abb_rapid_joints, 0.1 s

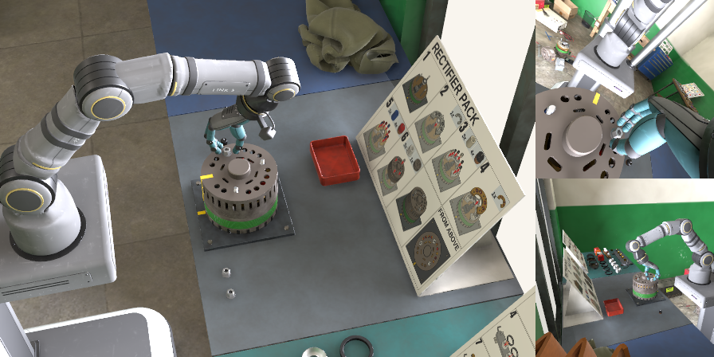R joints 7 34 13 76 10 103 -151, 434 47 136, 0 0 -100, -92 39 0, 21, tips 13 22 104, 20 56 105, 5 56 105. Torso joints 495. Base. Camera 315 -1001 1279, 12 64 -76, 98 -21 -2
MoveAbsJ [6.9,33.8,12.9,76.4,10.2,103.0,-151.5], vmax, fine, tool0;
g_MoveTo 21.0;
Set_thumb [12.6,22.5,104.4];
Set_index [20.1,56.4,104.9];
Set_middle [5.3,55.8,104.8];
Set_torso [495.3];
Set_base [0.0,0.0,0.0];

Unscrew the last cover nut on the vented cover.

MoveAbsJ [8.4,31.7,11.9,78.1,14.9,101.1,-145.0], vmax, fine, tool0;
g_MoveTo 21.3;
Set_thumb [12.8,22.2,104.5];
Set_index [20.1,57.0,104.9];
Set_middle [5.3,56.4,104.7];
